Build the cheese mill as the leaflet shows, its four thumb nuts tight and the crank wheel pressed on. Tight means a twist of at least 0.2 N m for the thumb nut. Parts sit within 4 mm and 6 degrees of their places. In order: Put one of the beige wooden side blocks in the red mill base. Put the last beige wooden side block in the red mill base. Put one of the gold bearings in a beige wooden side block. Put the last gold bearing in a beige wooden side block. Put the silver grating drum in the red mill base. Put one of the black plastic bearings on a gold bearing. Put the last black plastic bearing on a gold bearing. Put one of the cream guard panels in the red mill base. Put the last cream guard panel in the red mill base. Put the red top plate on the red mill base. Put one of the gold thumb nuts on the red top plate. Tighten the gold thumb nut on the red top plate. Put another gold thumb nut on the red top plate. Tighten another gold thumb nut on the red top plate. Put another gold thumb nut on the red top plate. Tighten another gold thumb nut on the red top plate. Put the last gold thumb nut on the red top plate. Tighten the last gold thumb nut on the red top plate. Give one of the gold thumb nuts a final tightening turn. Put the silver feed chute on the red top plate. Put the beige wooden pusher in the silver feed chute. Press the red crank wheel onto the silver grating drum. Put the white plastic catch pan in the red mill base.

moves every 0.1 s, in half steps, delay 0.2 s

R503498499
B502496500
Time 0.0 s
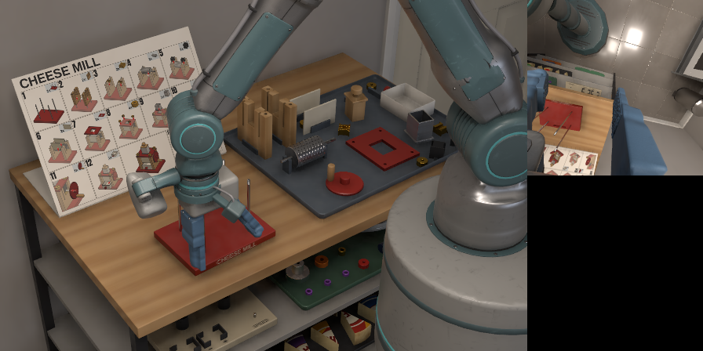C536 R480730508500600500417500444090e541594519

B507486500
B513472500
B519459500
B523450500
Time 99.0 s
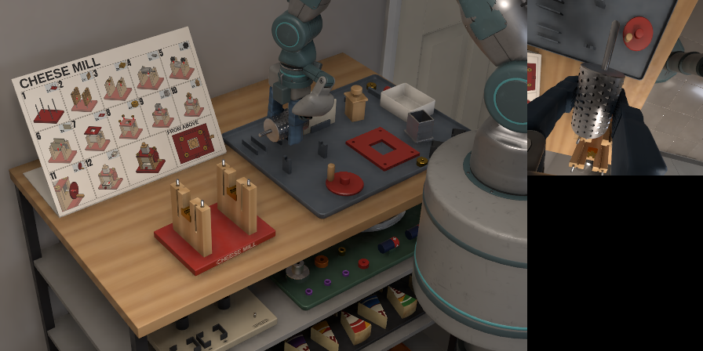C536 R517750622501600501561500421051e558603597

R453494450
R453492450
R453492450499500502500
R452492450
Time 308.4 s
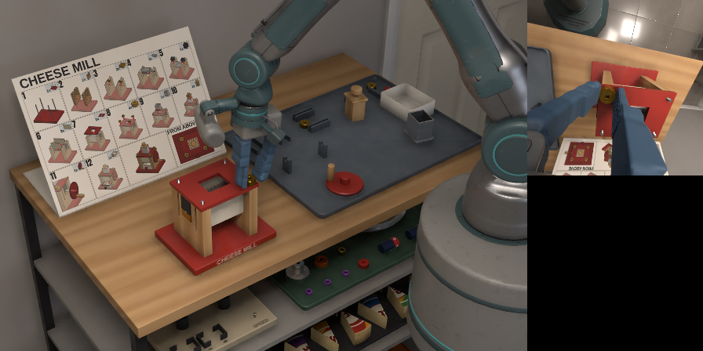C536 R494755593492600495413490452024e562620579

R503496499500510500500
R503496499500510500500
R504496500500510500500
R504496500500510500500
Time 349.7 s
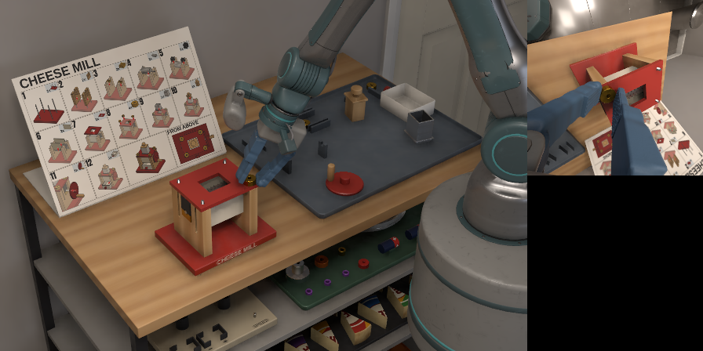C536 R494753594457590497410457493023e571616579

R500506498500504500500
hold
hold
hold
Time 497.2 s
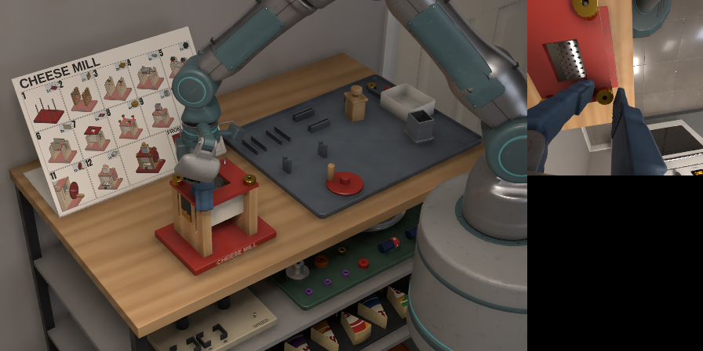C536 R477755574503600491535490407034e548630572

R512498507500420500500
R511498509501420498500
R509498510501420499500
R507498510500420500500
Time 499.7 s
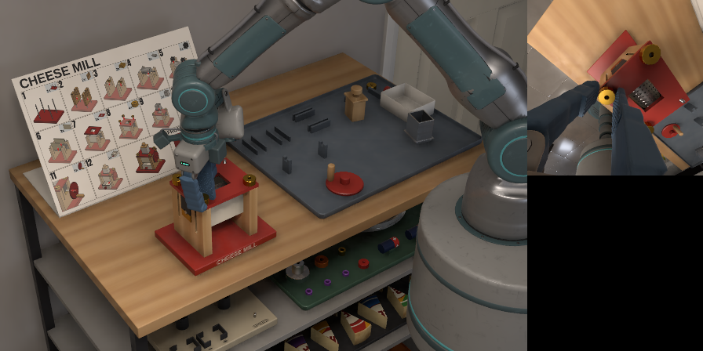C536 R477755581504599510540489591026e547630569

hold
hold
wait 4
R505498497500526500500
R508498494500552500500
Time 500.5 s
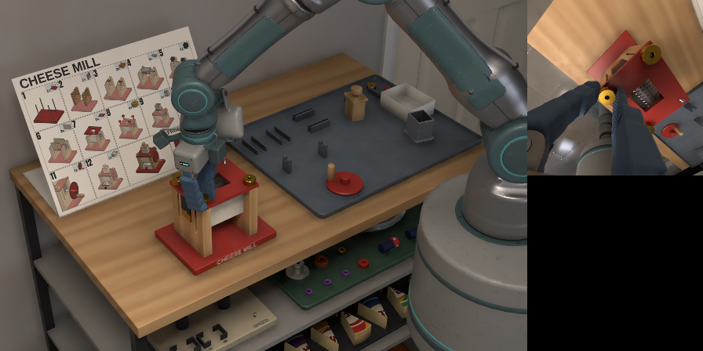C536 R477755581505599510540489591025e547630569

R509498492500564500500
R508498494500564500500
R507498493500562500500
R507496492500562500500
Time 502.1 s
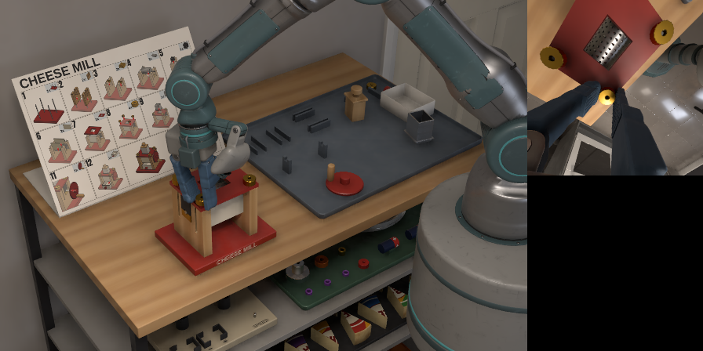C536 R478755576509599494581489442025e546631571

R499498493499562501500
R498498493500562500500
R497496493500562500500
R498496495500562500500
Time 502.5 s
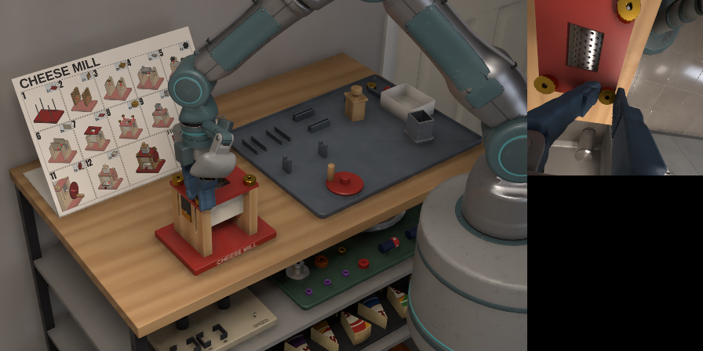C536 R477755575505599491547489412025e547630572

R498496495499564502500
R497496497500564502500
R496496498500562500500
R496496498500562500500
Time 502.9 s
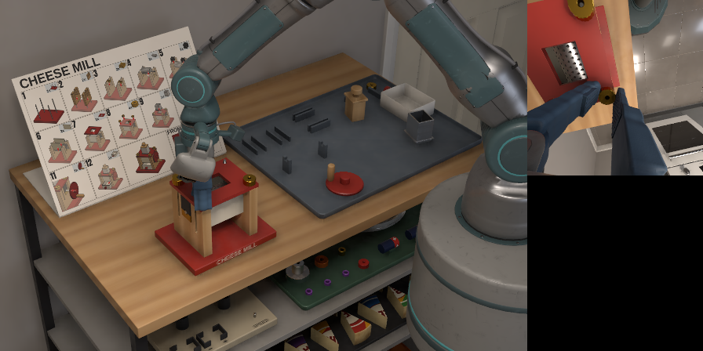C536 R475755574500599489503489401025e548629572

R496496500500564500500
R496496501500564500500
R496496501500562500500
R496496502500562500500
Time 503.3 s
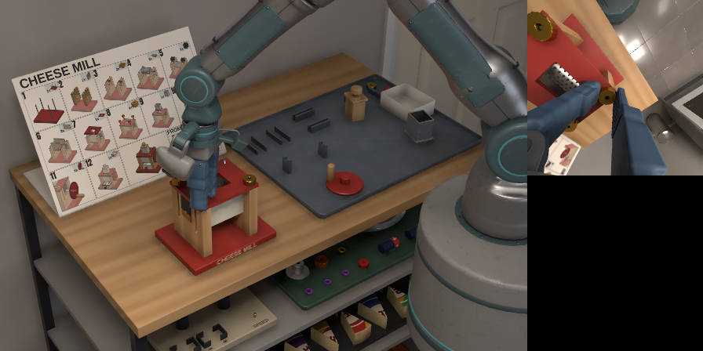C536 R474755575496599491458490410025e549629572

R498496504500562500500
R498496504501560502500
R500496503500546503500
R502496501499532502500
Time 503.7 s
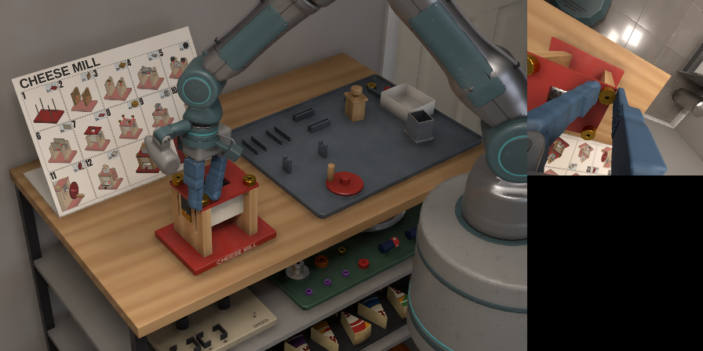C536 R473755576492599494423490436025e550628571

R502496501500522500500
R502496501500520500500
R502496501500520500500
R502496501500524500500
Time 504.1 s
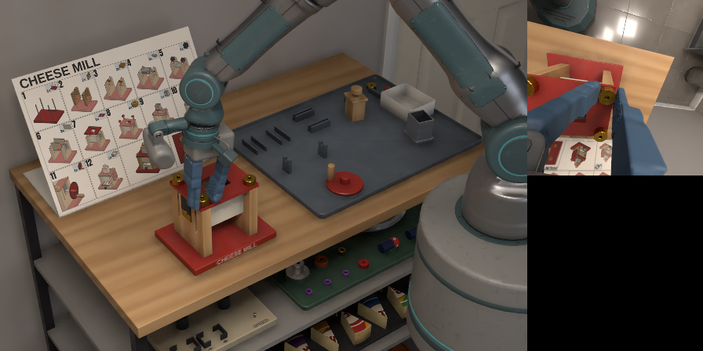C536 R472755576491599495412490453025e550628571

R501498503500538500500
R500498504500552500500
R503498505500560500500
R503496505500562502500
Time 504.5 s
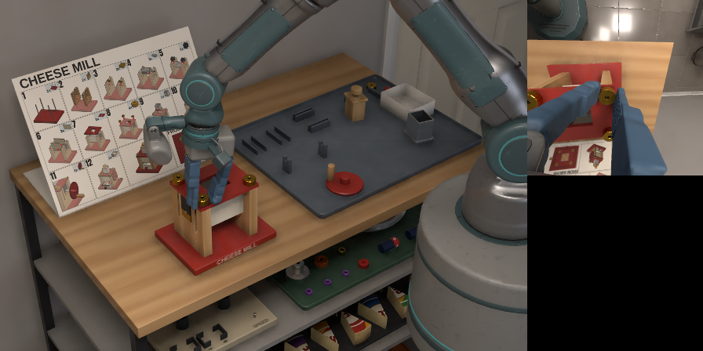C536 R472755577490599498403490478025e550628571

R504496504502564500500
R504496504502562500500
R505496503500546502500
R504496501499530502500
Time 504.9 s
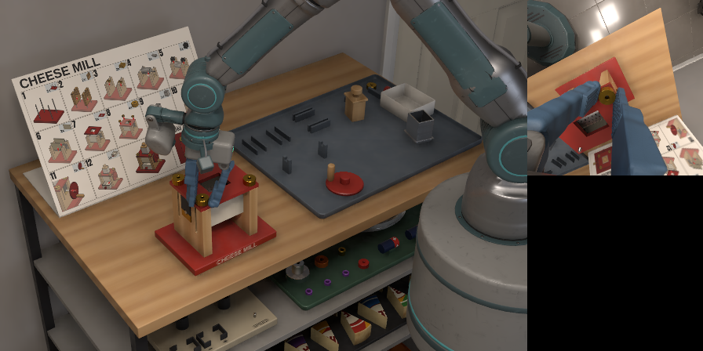C536 R472755579490599503403490522025e550628570

R504498501500522500500
R504498500500520500500
R504498500500520500500
R504498500500524500500
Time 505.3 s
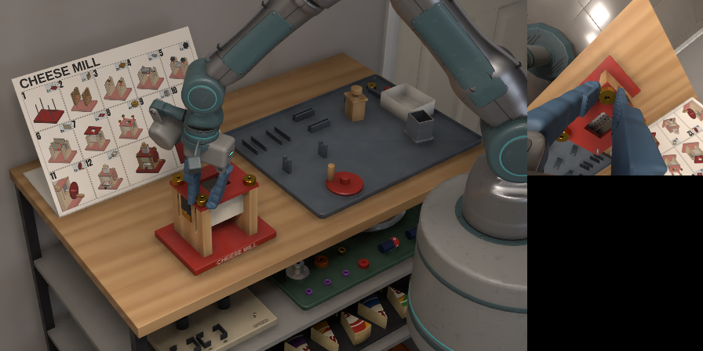C536 R472755579491599504409490540025e550628570

R505496502500538500500
R507496503500554500500
R508496504500562500500
R508496503501562501500
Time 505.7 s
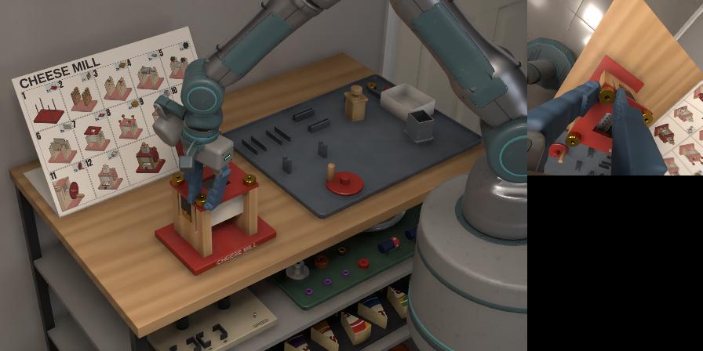C536 R473755580492599507423490563025e550628569

R509496502501562501500
R509496501500558500500
R506496501500538500500
hold
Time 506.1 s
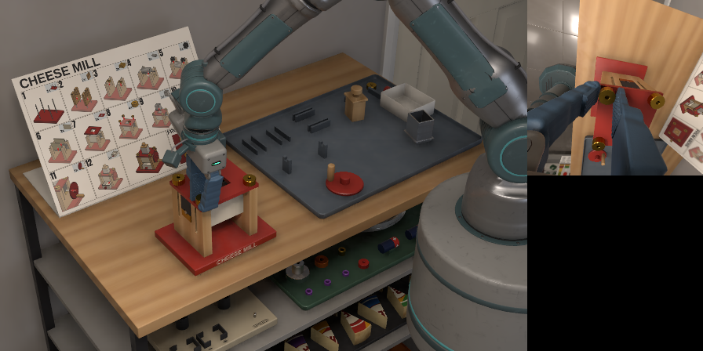C536 R474755581496599510458489590025e549628569

hold
hold
R503496499500500500514
R503496499500500500509
hold
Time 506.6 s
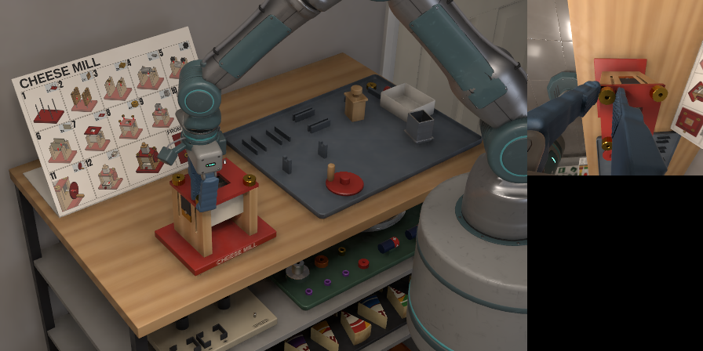C536 R474755581497599510464490593025e549629569

hold
hold
hold
R502496501
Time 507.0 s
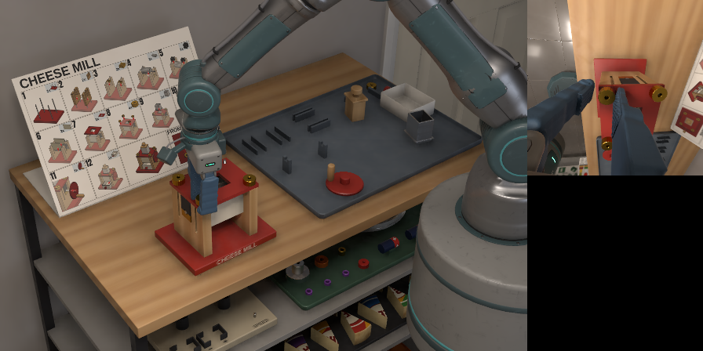C536 R474755581497599510464490593034e549629569

R501496503
R499498504500482500500
R496498501500452500500
R493498497500430500500
R495498493500422500500
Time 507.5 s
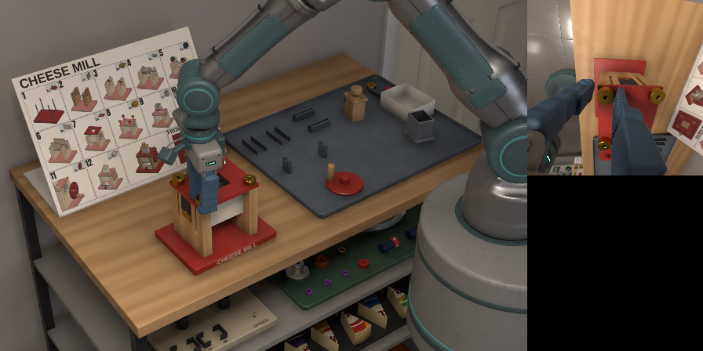C536 R473755582495599509450490586034e549629569

R494498491499420502500
R496496490500420503500
R497496490501420502500
R500496488500420500500
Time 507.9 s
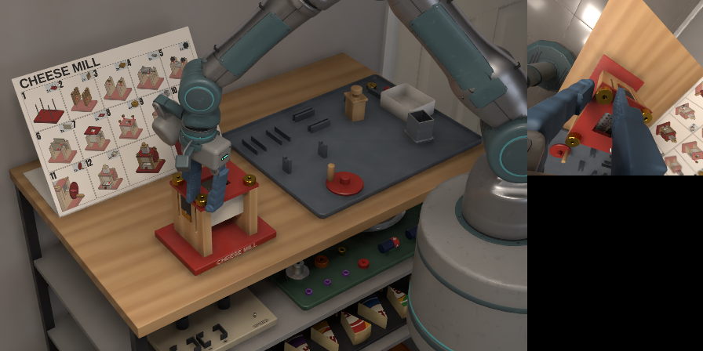C536 R471755580491599505412489546034e549628570

R501498487500420500500
R503498485498420500500
R505498486498420500500
R507496488500420500500
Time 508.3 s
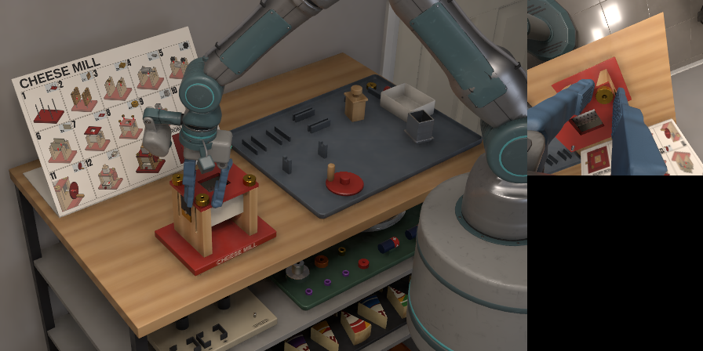C536 R471755577490599499401490490034e549628570

R508496490500420500500
R509496488500420500500
R510496490499420502500
R512498491499420502500
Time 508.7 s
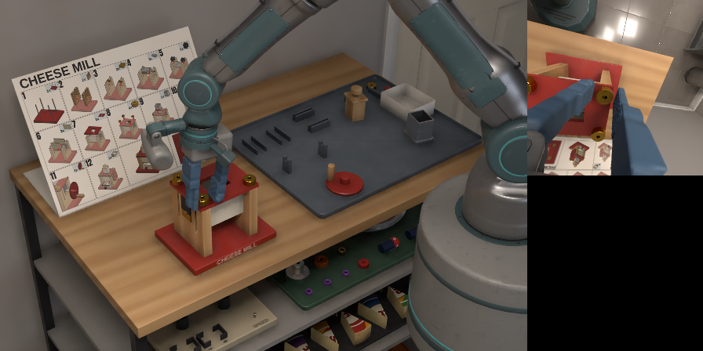C536 R472755575492599494423490437034e549628571

R513498493499420499500
R514498495500420500500
R516496496500420500500
R518496498500420500500
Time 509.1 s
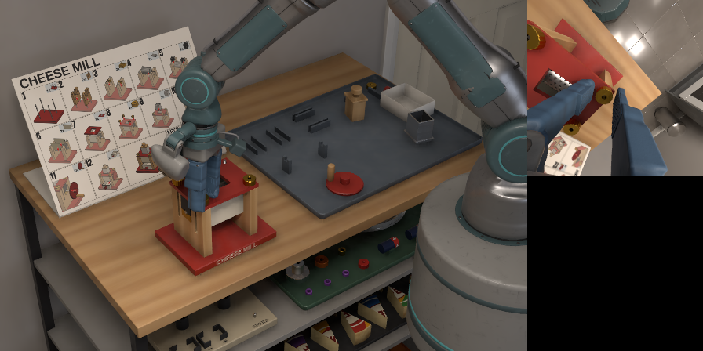C536 R474755574496599490470489405034e549629572

R516496499500420500500
R514498501500420500500
R514498503500420498500
R513498505500420498500
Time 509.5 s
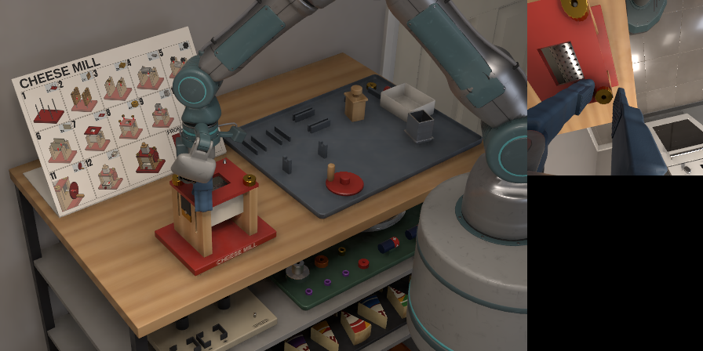C536 R476755573502599490527489404034e548629572

R512496507500420500500
R514496508500420500500
R511496509500422500500
R510498510500422500500
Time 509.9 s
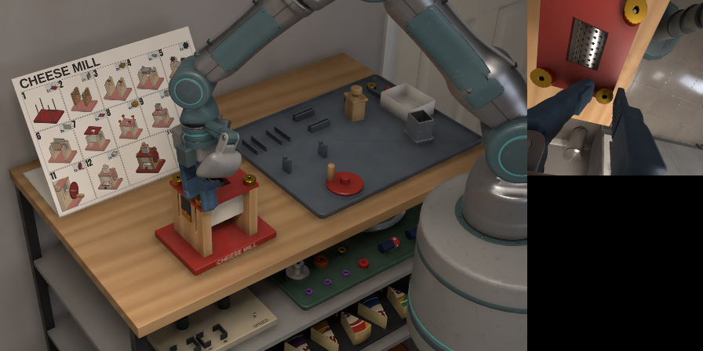C536 R479755575508599493575489435034e547630571

R507498510500420500500
R505498511500420500500
R504498511500420500500
R502496512500420500500
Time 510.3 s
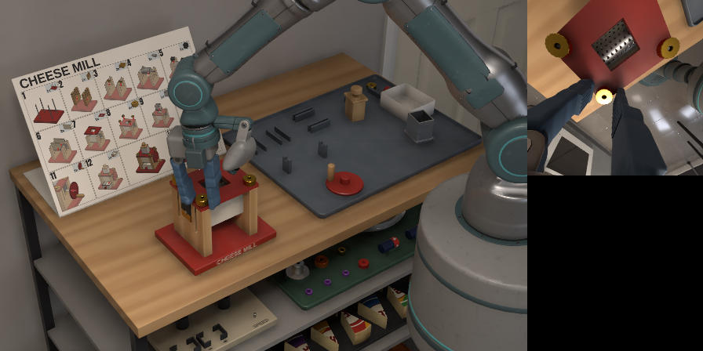C536 R480755577511599498598489486034e547631571

R500496510500420500500
R499496510502422500500
R497498510502422501500
R494498508499420502500
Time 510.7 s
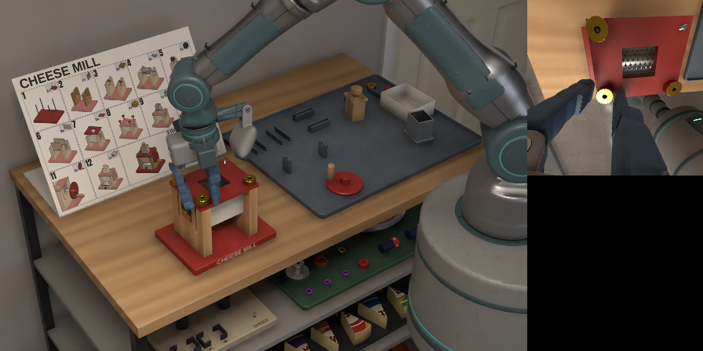C536 R479755580510599504590489542034e547631570

R494498506500420500500
R492496504502420501500
R493496501501438501500
R499496498500468500500
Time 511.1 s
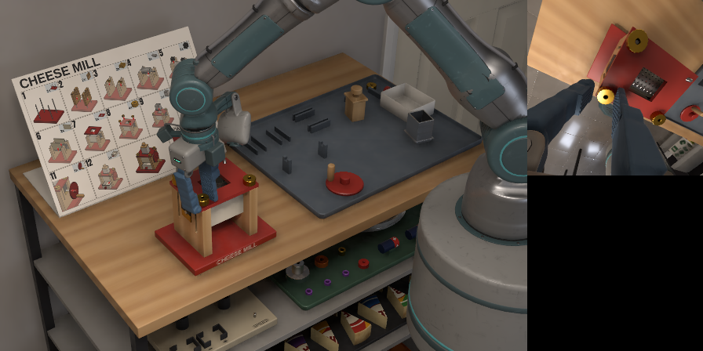C536 R477755581506599509552489585034e547630569

R502498499
hold
hold
hold
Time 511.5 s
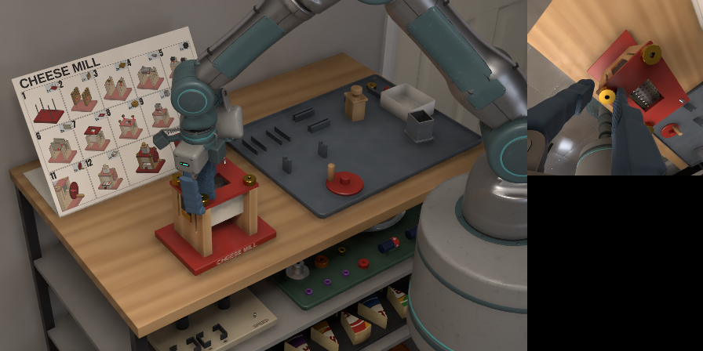C536 R477755581505599510539489591034e547630569

R504498498500502500492
hold
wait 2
R502496499501500502474
hold
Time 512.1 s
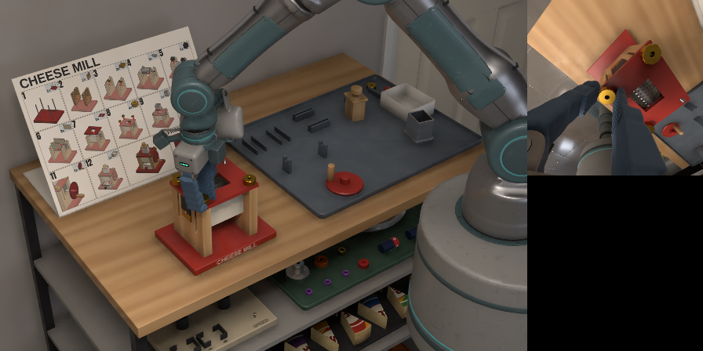C536 R477755581505599510540489591026e547630569

hold
hold
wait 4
R505496497498524501500
R507496496498550501500
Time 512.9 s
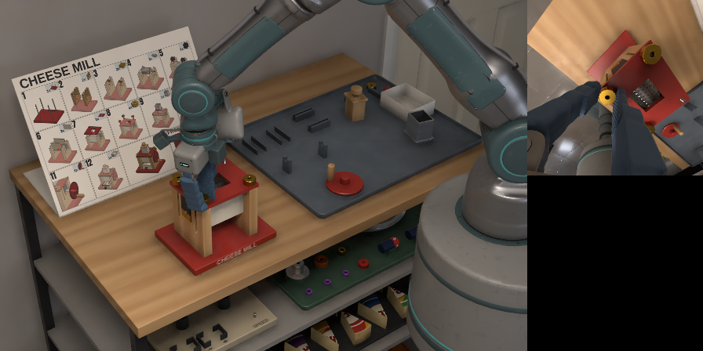C536 R477755581505599510540489591024e547630569

R509496495500562500500
R508496494500564500500
R509496495500564500500
R508496494500564500500
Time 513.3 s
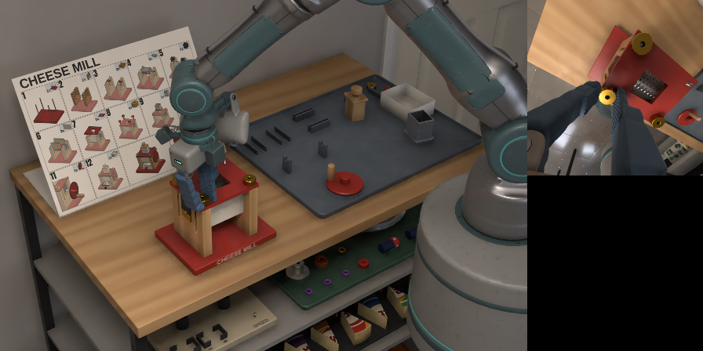C536 R478755580507599508568489572024e547630569

R507496493500564500500
R506496492500562500500
R505496491500562500500
R504496493500562500500
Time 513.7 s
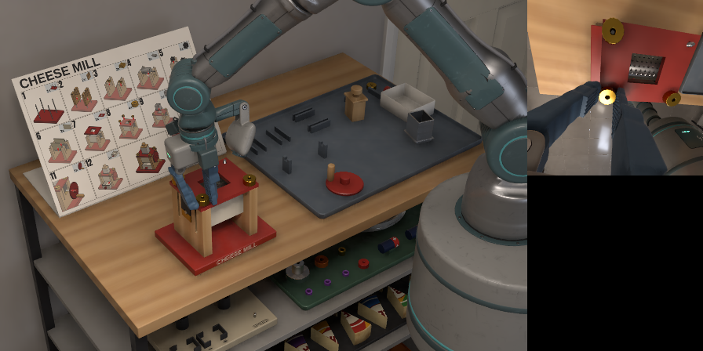C536 R479755579510599503593489534024e546631570

R503496492500564500500
R502496492500564500500
R501496492500562500500
R501496494500562500500
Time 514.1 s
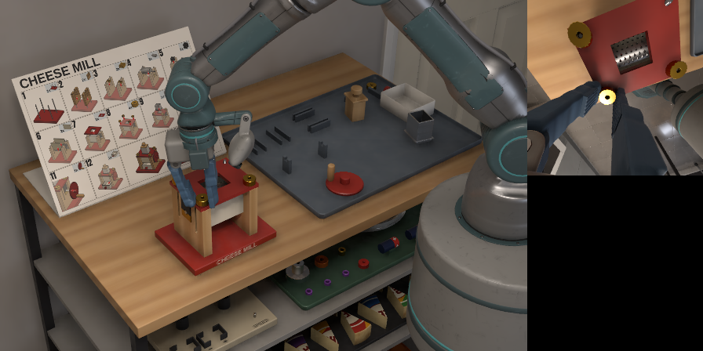C536 R479755577511599499599489489024e546631571

R500496494500562500500
R499496494500564500500
R499496494500564500500
R499496496500562500500
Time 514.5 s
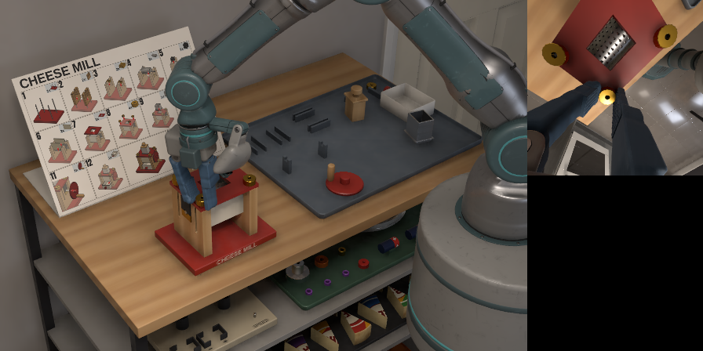C536 R478755576509599494584489447024e546631571

R499496496500562500500
R498496496500564500500
R496496495500564500500
R495496497500562500500
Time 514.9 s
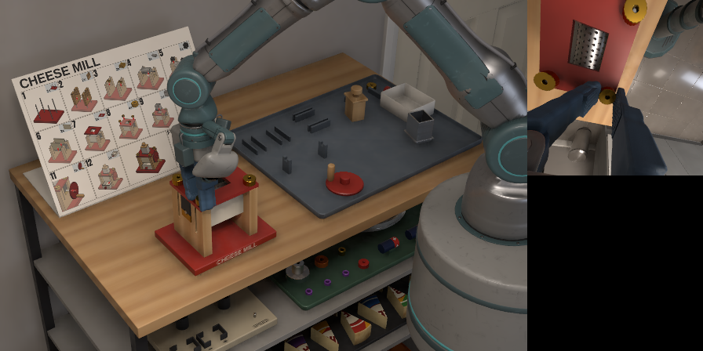C536 R477755575506599491552489415024e547630572

R494496498499562502500
R494496499500562502500
R494496499500562500500
R494496500500564500500
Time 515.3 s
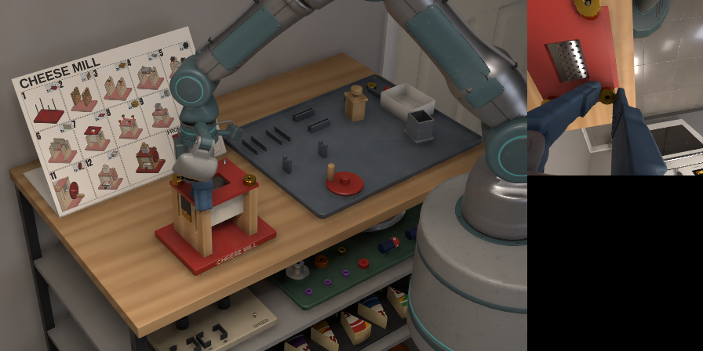C536 R475755575501599489509489401024e548630572

R494496501500564500500
R494496501500562502500
R494496502501562502500
R495496503500562500500
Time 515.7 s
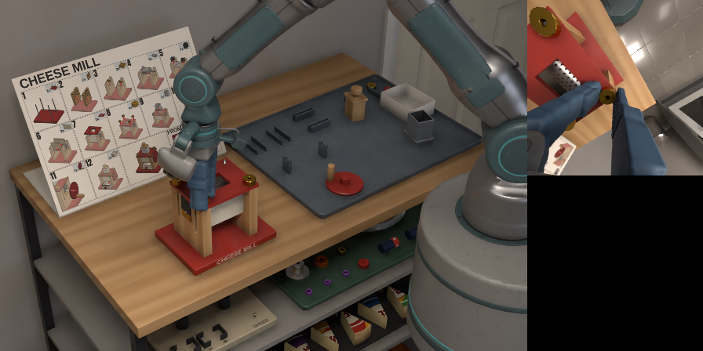C536 R474755575496599490464489407024e549629572

R495496503500562500500
R495496504501564502500
R497496506500564503500
R498496506499562502500
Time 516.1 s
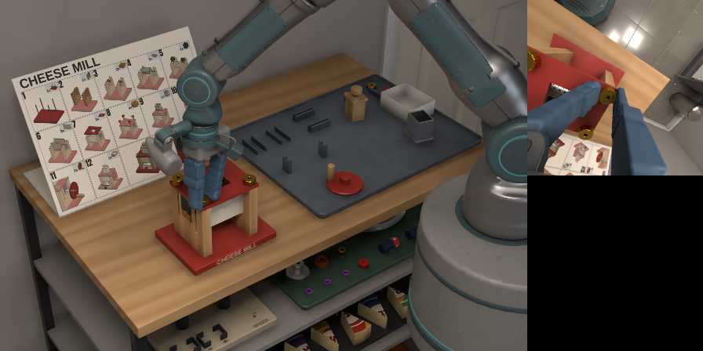C536 R473755576493599493427490433024e549628571

R499496506500562500500
R499496508500564500500
R499496508502564501500
R500496508502562502500
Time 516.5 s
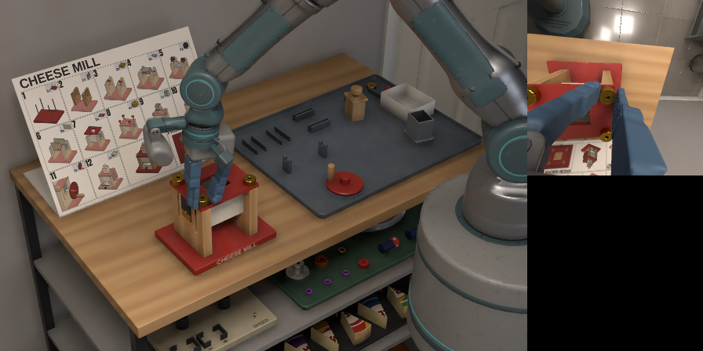C536 R472755577490599497405490472024e550628571

R501496508500562502500
R502496508500562502500
R503496508500562500500
R504496507500562500500
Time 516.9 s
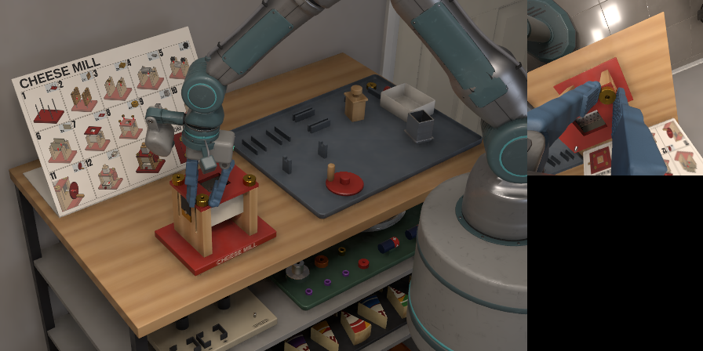C536 R472755579490599502402490517024e550628570

R505496507500564500500
R506496506501564502500
R506496505501562502500
R507496505500562500500
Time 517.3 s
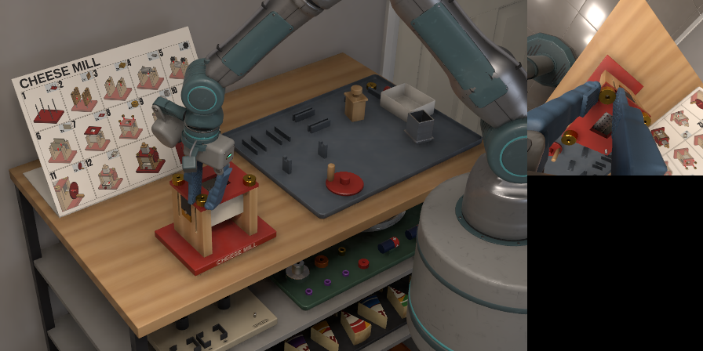C536 R473755580492599506420490559024e550628570

R507496504500564500500
R507496505500560500500
R505494503502538501500
hold
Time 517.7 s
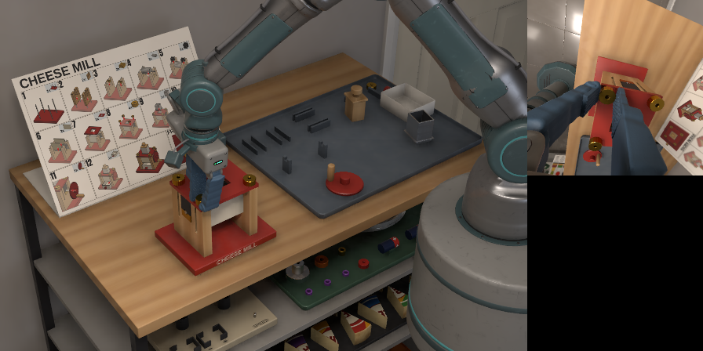C536 R474755581495599509454490588024e549629569

hold
hold
R502496501500500500515
R502496501500500500510
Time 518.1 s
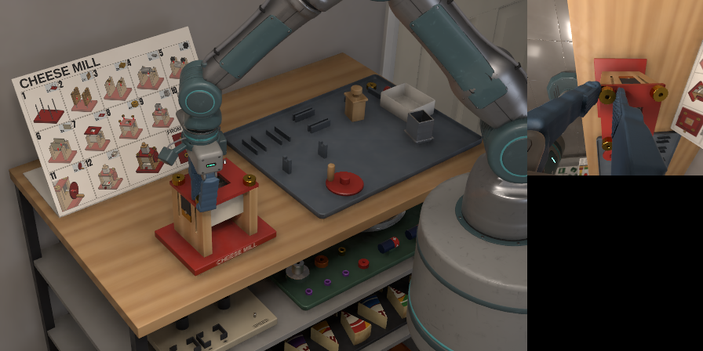C536 R474755581496599510464489593024e549629569

R502496501
hold
hold
hold
